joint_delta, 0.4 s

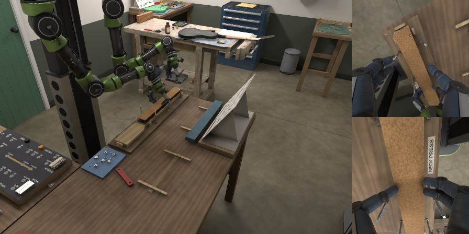R joints -63 17 82 -36 -81 -117, 373 218 933, 0 -1 -100, -100 0 0, 45, tips 0 -31 129, 12 31 131, -12 31 131. L joints 43 -5 127 40 -105 124, 373 402 1035, 0 -1 -100, 87 -50 0, 74, tips 0 46 146, 12 -44 146, -12 -44 147. Torso joints 744. Base. Camera 1113 -940 1787, -38 73 -57, 88 48 2

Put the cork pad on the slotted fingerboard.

R502498493503513508485t500509497i500492498m500492497 L500500500500500500501t500500500i500500500m500500500
